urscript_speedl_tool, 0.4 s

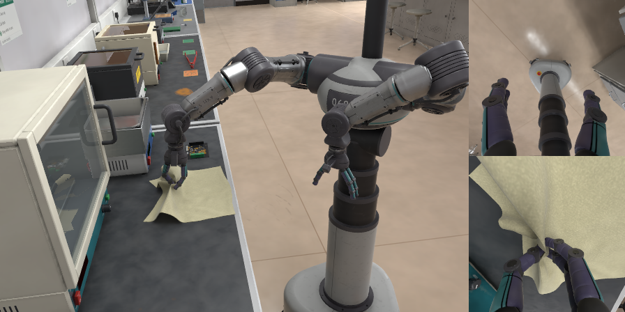R -177 534 878, -11 99 -9, 99 11 2, 0, tips 0 -7 96, 8 2 96, -8 0 98. L 206 527 816, 0 100 0, -78 0 62, 83, tips 0 50 96, 8 -49 97, -8 -49 97. Camera 569, -3 47 88, 100 6 0

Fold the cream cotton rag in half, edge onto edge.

speedl(in_tool([0.002, 0.051, -0.042, 0.51, 0.07, -0.14]), a=5) # right
rq_move(255) # right
set_thumb([0.000, -0.006, 0.004]) # right
set_index([0.000, 0.002, 0.003]) # right
set_middle([0.000, 0.002, 0.002]) # right
speedl(in_tool([0.000, 0.000, 0.000, 0.00, 0.00, 0.00]), a=5) # left
rq_move(0) # left
set_thumb([0.000, 0.000, 0.000]) # left
set_index([0.000, 0.000, 0.000]) # left
set_middle([0.000, 0.000, 0.000]) # left
